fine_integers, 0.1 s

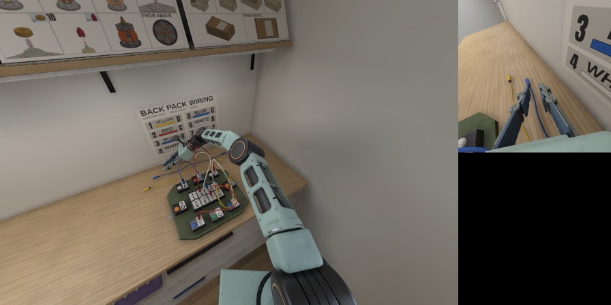R 571 511 57, -25 77 -58, 95 31 0, 24. Head 2 42. Camera 4 138 683, 74 3 -67, 4 -100 0
57146,51073,5724,-13399,-18514,-6866,2444,413,7332

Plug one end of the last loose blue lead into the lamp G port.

55726,52830,5015,-13405,-18534,-6880,2637,409,7307
